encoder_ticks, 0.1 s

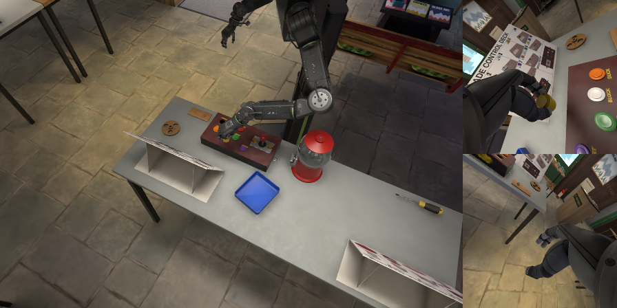R joints -25 50 -6 114 57 -43 -26, 346 -283 951, 0 0 -100, 77 64 0, 50, tips 13 8 105, 20 70 106, 5 71 105, -8 33 56, -18 33 50. L joints -32 59 3 110 28 -38 39, 383 423 971, 3 1 -100, -99 -13 -3, 28, tips 13 -17 104, 20 -57 105, 6 -58 105, -9 -35 47, -18 -35 43. Torso joints 940. Base. Camera 386 1235 2090, -2 -54 -84, -100 3 0
1764,2619,1985,3348,2701,1555,1755,50,13,8,105,20,70,106,5,71,105,-8,33,56,-18,33,50,1685,2723,2081,3300,2362,1612,2494,28,13,-17,104,20,-57,105,6,-58,105,-9,-35,47,-18,-35,43,940,0,0,2048

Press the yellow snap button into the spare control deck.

1764,2619,1985,3348,2701,1555,1755,49,13,8,105,20,70,105,5,70,105,-9,33,56,-18,33,50,1764,2672,1972,3327,2308,1595,2455,13,14,-30,102,19,-52,104,5,-51,103,-8,-35,47,-18,-35,43,940,0,0,2048
